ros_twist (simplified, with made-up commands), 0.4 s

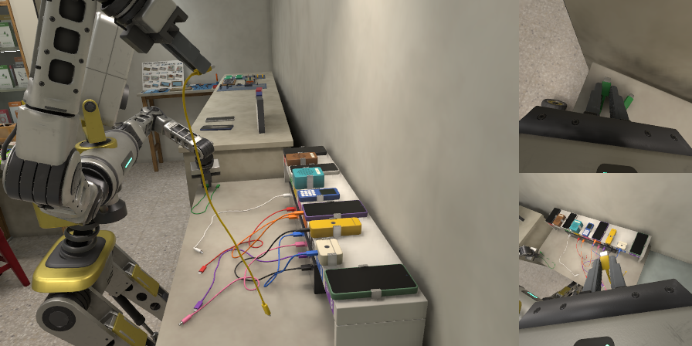R 352 -363 556, 60 38 -71, 53 -84 0, 15. L 278 438 17, -6 49 -87, 99 12 0, 15. Base. Camera 393 -988 610, 7 93 -37, 99 -10 -6

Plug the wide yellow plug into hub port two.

right_twist: {linear: {x: 0.000, y: 0.000, z: 0.000}, angular: {x: 0.00, y: 0.00, z: 0.00}}
right_gripper: {position: 0.000}
left_twist: {linear: {x: 0.000, y: 0.000, z: 0.000}, angular: {x: 0.00, y: 0.00, z: 0.00}}
left_gripper: {position: 0.000}
cmd_vel: {linear: {x: 0.000, y: 0.000}, angular: {z: 0.000}}
